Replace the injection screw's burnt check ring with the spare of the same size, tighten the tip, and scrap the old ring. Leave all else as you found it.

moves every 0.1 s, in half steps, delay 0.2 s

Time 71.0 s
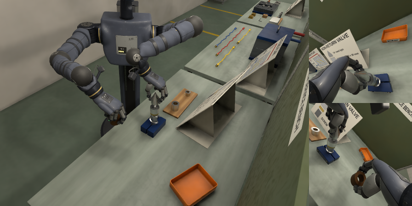C542 R464662401500600500596500471034t515521624i524571625m506569625r490543556l478542551e394636465 L506663437500600500402500519028t515477624i524433626m505434625r490457556l478459551e545595487

hold
L500504502
L500512502
L500518502
L500516500
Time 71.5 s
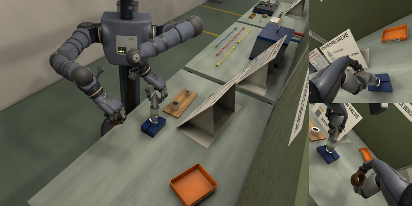C542 R464662401500600500596500471034t515521624i524571625m506569625r490543556l478542551e394636465 L506664437500600500402500519029t515477624i523433626m505434625r490457556l478459551e545596487

L500514502
L500518500
hold
hold
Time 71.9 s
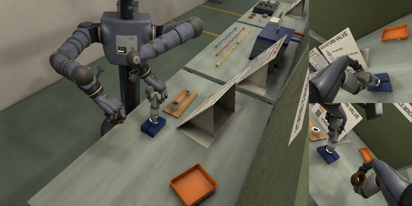C542 R464662402500600500596500471034t515521624i524571625m506569625r490543556l478542551e394636465 L506666437500600499402500518028t513477624i523434625m505434625r490457556l478459551e545597486

hold
L498508500
L500502500
L502502498502500498500
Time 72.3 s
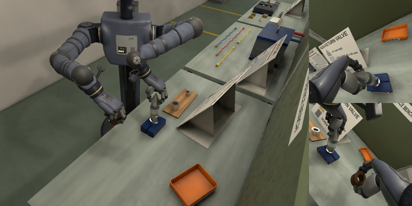C542 R464662402500600500596500471034t515521624i524571625m506569625r490543556l478542551e394636465 L506666437500600499402500518028t513477624i523434625m505434625r490457556l478459551e545597486

L504502498
L502502498
L500498498t505469489m501513495
L496498498
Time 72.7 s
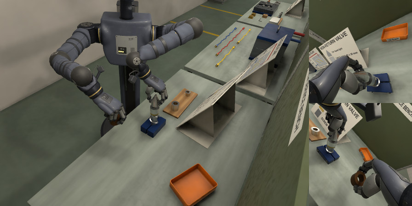C542 R464662401500600500596500471034t515521624i524571625m506569625r490543556l478542551e394636465 L507667437500600500402500519028t513477624i523434625m505434625r490457556l478459551e545597486

L494498500
L494496504
L494496506
L498498506
